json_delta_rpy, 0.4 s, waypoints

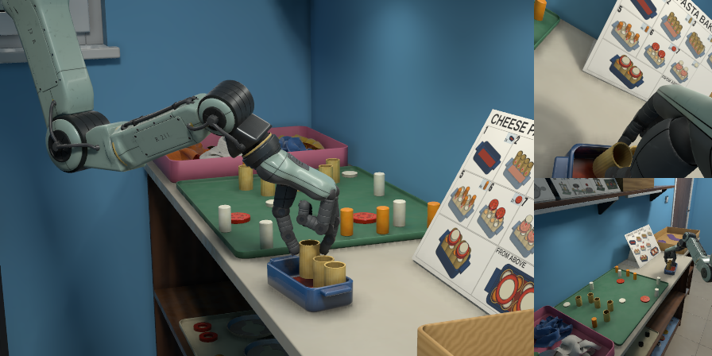R 272 -524 77, 1 -1 -100, 69 -73 2, 15, tips 20 32 148, 20 79 150, 8 54 76, -13 51 68. Base. Camera -686 -1455 501, 66 71 -23, 73 -68 -2

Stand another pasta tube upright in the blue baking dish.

{"arm": {"position": {"x": 1.7, "y": -2.4, "z": -8.9}, "rotation": {"roll": -0.1, "pitch": 0.0, "yaw": 0.0}, "grip": 0.00, "thumb": {"thumb_x": 0.8, "thumb_y": 9.8, "thumb_z": -2.2}, "index": {"index_x": 1.9, "index_y": -10.4, "index_z": -2.0}, "middle": {"middle_x": 0.0, "middle_y": 0.0, "middle_z": -0.1}, "ring": {"ring_x": 0.0, "ring_y": -0.4, "ring_z": 0.7}}}
